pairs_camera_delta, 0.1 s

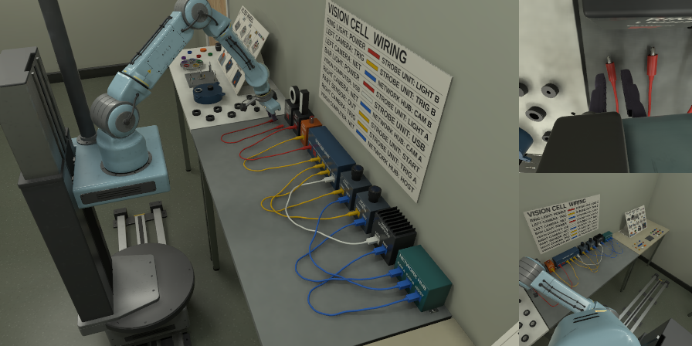R 45 -232 1681, 28 67 69, 48 53 -70, 20. Base. Camera 863, -1 -80 -61

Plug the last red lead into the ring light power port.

position x=+1 y=+7 z=+6 rotation rx=+0.1 ry=+0.1 rz=+0.0
